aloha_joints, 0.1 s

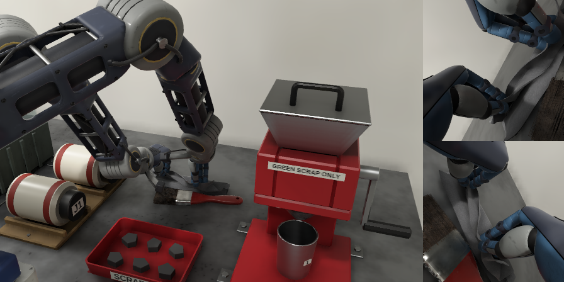R joints 35 63 17 89 -112 -14 63, 774 -303 33, -1 -1 -100, 94 35 -1, 0, tips 14 33 105, 19 41 105, 3 40 106, -10 38 102. L joints -43 71 -9 84 -133 41 155, 796 -203 35, 48 9 -87, -87 21 -45, 0, tips 12 -32 105, 18 -42 105, 3 -41 107, -10 -38 103. Torso joints 666. Camera -31 -596 580, 85 27 -45, 30 -95 1
[-0.758, 1.248, -0.152, 1.459, -2.317, 0.711, 2.710, 0.00, 0.012, -0.032, 0.105, 0.018, -0.042, 0.105, 0.003, -0.041, 0.107, -0.010, -0.038, 0.103, 0.619, 1.105, 0.293, 1.546, -1.949, -0.238, 1.102, 0.00, 0.014, 0.033, 0.105, 0.019, 0.041, 0.105, 0.003, 0.040, 0.106, -0.010, 0.038, 0.102, 0.666]

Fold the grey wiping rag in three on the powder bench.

[-0.758, 1.248, -0.152, 1.459, -2.317, 0.711, 2.710, 0.00, 0.014, -0.047, 0.100, 0.017, -0.033, 0.102, 0.004, -0.034, 0.103, -0.010, -0.038, 0.103, 0.732, 1.130, 0.433, 1.585, -1.901, -0.164, 0.941, 0.00, 0.014, 0.051, 0.098, 0.017, 0.032, 0.102, 0.004, 0.034, 0.103, -0.010, 0.039, 0.102, 0.666]
